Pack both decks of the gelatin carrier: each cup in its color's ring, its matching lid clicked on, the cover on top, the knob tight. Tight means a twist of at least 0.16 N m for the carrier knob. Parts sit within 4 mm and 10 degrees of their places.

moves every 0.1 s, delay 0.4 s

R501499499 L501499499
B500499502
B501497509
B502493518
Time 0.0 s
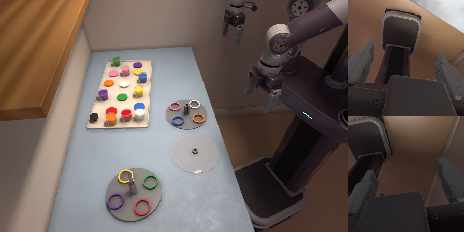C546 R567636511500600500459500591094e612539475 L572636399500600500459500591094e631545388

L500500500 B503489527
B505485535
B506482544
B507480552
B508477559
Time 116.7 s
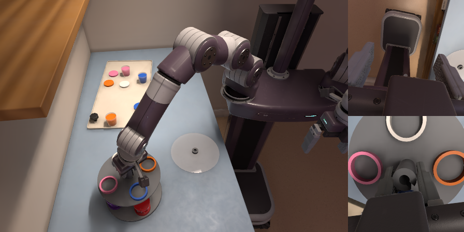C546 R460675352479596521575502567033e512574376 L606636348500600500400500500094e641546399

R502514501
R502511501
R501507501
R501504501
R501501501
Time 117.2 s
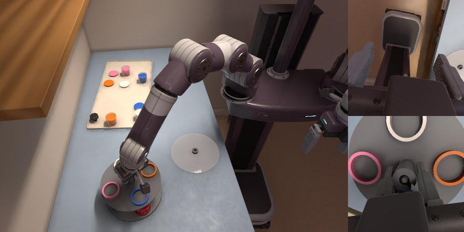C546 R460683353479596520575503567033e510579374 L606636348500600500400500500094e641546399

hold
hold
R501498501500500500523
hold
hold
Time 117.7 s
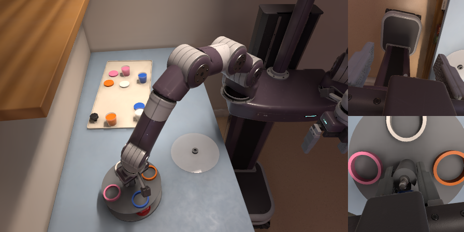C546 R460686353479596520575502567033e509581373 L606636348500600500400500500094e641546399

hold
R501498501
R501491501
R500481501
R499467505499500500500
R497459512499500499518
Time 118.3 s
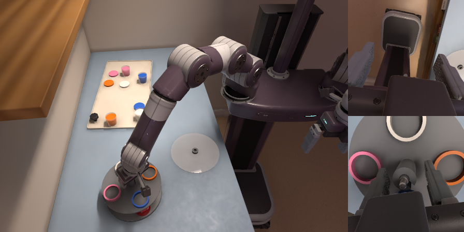C546 R460686353479596520575502567056e509581373 L606636348500600500400500500094e641546399

R491466527498500497500
R484481542498500496500
R481496550498500496500
R482505552498500496500
R486508553498500497500
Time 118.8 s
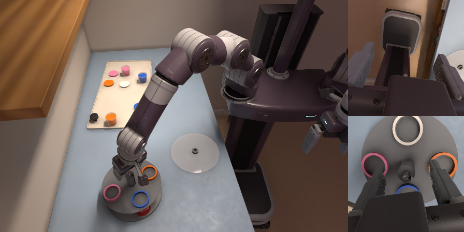C546 R457670360481597518574502567074e511571380 L606636348500600500400500500094e641546399

R490509554498500497500
R492509555498500497500
R494509556497500497500
R497510555497501497500
R500510555497501498500
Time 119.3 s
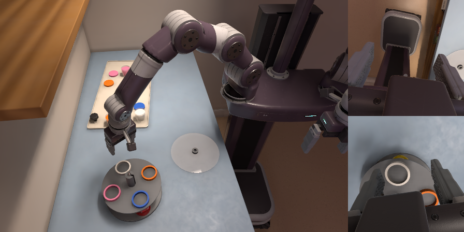C546 R449674387488598513574500567074e504569396 L606636348500600500400500500094e641546399

R503511555498500498500
R505510555498500497500
R507509554498500497500
R508509553497500497500
R511510552497500497500
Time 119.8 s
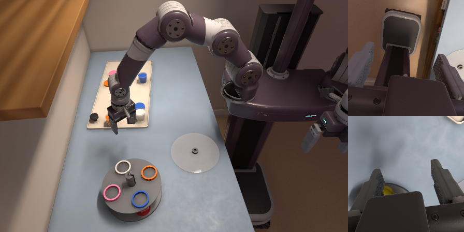C546 R448680416493599508574500567074e498570414 L606636348500600500400500500094e641546399

R514512551498500497500
R515514545498500498500
R515515537498500498500
R511515524
R507513513
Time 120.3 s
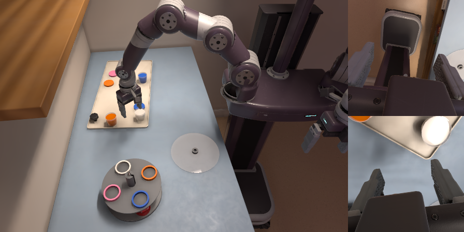C546 R452685441498600502574500567074e497573432 L606636348500600500400500500094e641546399

R503508505
hold
hold
hold
hold
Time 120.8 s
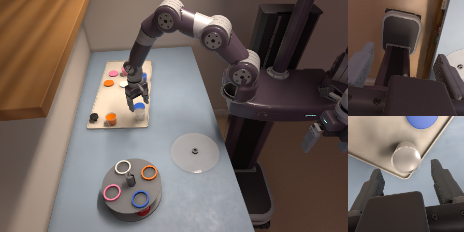C546 R457692453500600500574500567074e496578441 L606636348500600500400500500094e641546399

hold
R501499498
hold
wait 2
R501510500
R500520500
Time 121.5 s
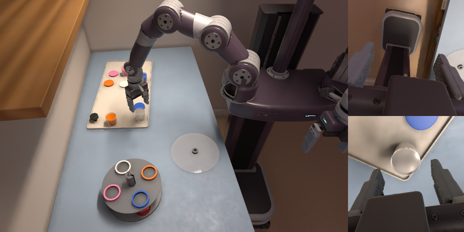C546 R457692453500600500574500567074e496578441 L606636348500600500400500500094e641546399

R500525500
R501522501
R502514500
R501506500
hold
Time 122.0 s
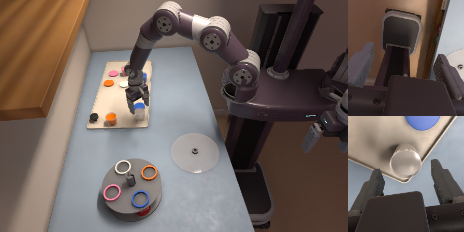C546 R457698453500600500574500567074e494584441 L606636348500600500400500500094e641546399

hold
R500499500500500500469
hold
hold
hold
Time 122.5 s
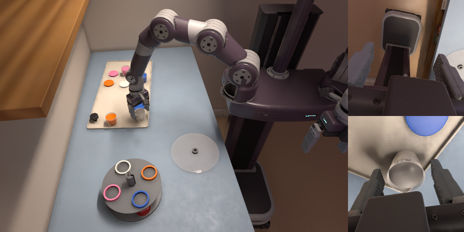C546 R457704453500600500574500567074e492587442 L606636348500600500400500500094e641546399

R501498499
R501492498
R501484494
R500479481
R500478466
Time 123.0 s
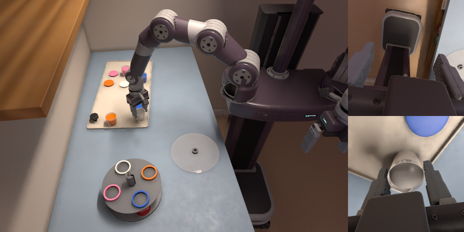C546 R457704453500600500574500567053e492587442 L606636348500600500400500500094e641546399

R499479456
R498479450
R497480449
R497480449
R497481449
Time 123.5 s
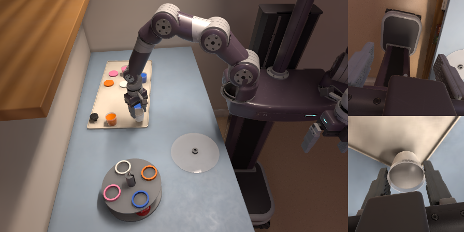C546 R456694441499600501574500567053e494579433 L606636349500600500400500500094e641546399

R497483448
R497484447
R498484447
R497483447
R497482447
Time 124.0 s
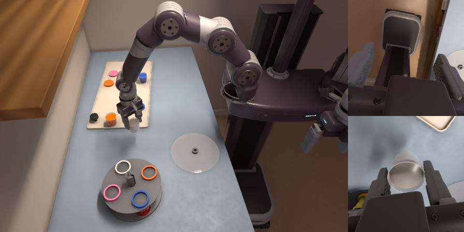C546 R454685414500600501574500567053e497572416 L606636348500600500400500500094e641546399

R497483448
R497485449
R498489454
R498494461
R498502473
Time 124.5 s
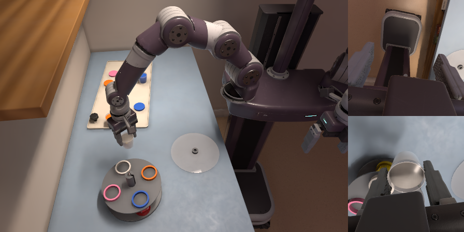C546 R452676386500600501574500567053e500571401 L606636348500600500400500500094e641546399

R499506485
R500505494
hold
hold
hold
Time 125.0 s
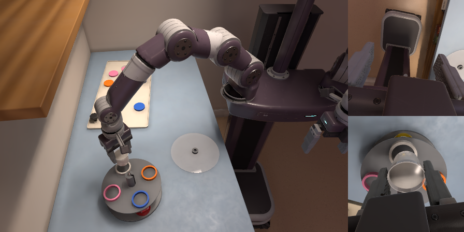C546 R451675368500600501574499567053e500575392 L606636348500600500400500500094e641546399

hold
hold
R501498502
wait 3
R499505502
R497512502
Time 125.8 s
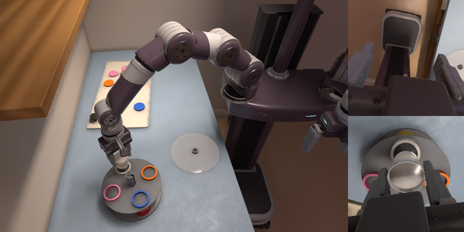C546 R451676368500600500574500567053e500575392 L606636348500600500400500500094e641546399

R498514502
R500512501499501500500
R501508501
R501504501
hold
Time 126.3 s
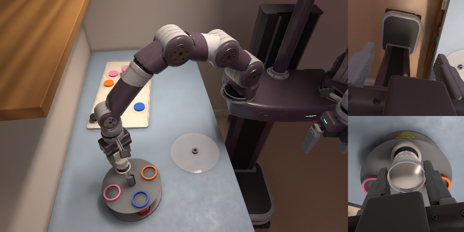C546 R450680368500600501574500567053e498578391 L606636348500600500400500500094e641546399

hold
hold
R501494500
R502488500
R502484501
R502484501
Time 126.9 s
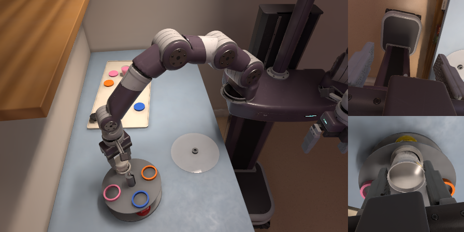C546 R450683368500600500575500566053e498580391 L606636348500600500400500500094e641546399

R501487501
R501491501
hold
hold
hold
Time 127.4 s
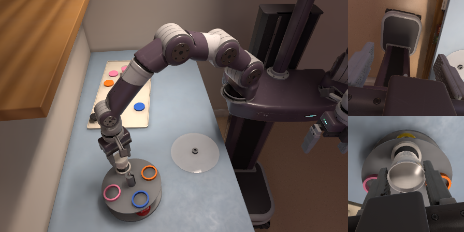C546 R450677368500600500575500566053e500576392 L606636348500600500400500500094e641546399

R501506500
R501513500
R501515501
R501512501
R501508501
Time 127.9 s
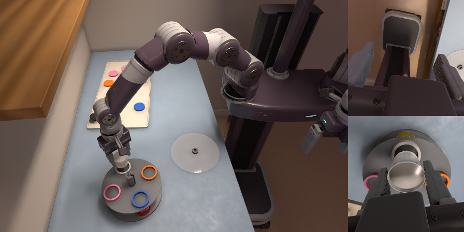C546 R450677368500600500575500566053e499576392 L606636348500600500400500500094e641546399

R501504500
hold
hold
hold
R501502501
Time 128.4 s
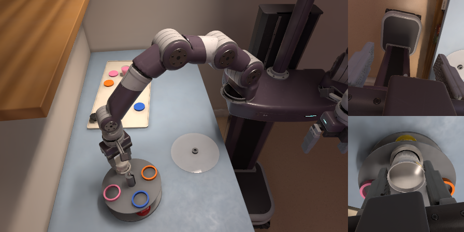C546 R450683368500600500575500566053e498580391 L606636348500600500400500500094e641546399

R501505502
R501504502
R501501501500500500521
R501500501
hold
hold
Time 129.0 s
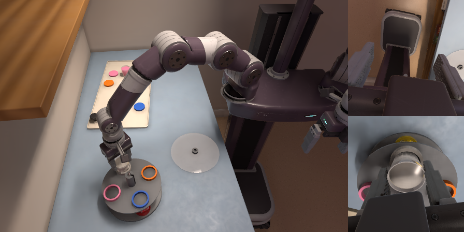C546 R450685368500600500575500566053e497581391 L606636348500600500400500500094e641546399

R501498501
R501493501
R501487501
R501477501
R501468500
R501466500
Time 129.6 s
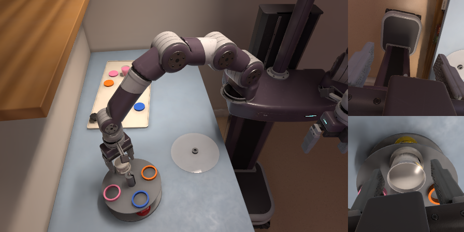C546 R450685368500600500575500566074e497581391 L606636348500600500400500500094e641546399

R501469501
R501477501
R501485501
hold
R501497501
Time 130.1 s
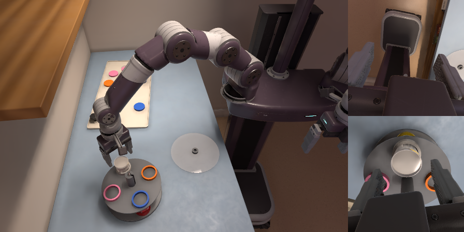C546 R450670368500600500575500566074e501573393 L606636348500600500400500500094e641546399

hold
hold
B499500500
B493497500
R501499501 B481491500
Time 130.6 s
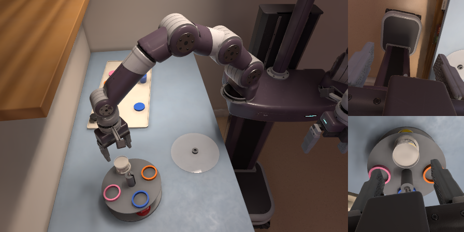C546 R450667368500600500575500566074e502571393 L606636348500600500400500500094e641546399

B467485500
B456481500
B449478500
B445476500
B446476500
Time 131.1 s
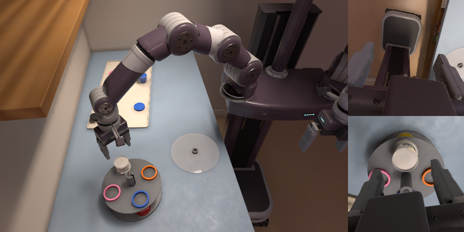C546 R446667377500600500575500566074e499571401 L602636357500600500400500500094e638546407

B451478500
B460482500
B471488500
B485494500
hold
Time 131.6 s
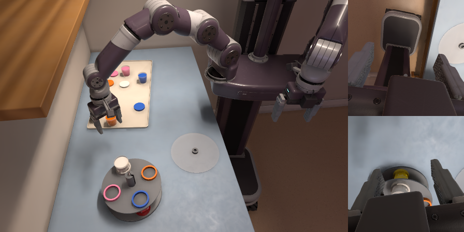C546 R435667403500600500575500566074e487571428 L591635383500600500400500500094e626546433

hold
hold
hold
hold
hold
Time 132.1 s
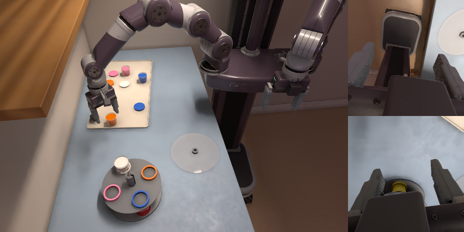C546 R432667410500600500575500566074e484571435 L588636390500600500400500500094e623546441

hold
hold
hold
hold
R502500510
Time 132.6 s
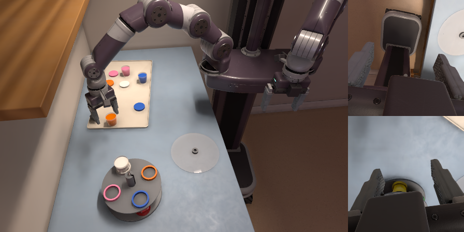C546 R432667411500600500575500566074e484571435 L588636391500600500400500500094e623546441

R504502520
R507504534501500501500
R510505545
R510506551502500502500
R509508554503500502500
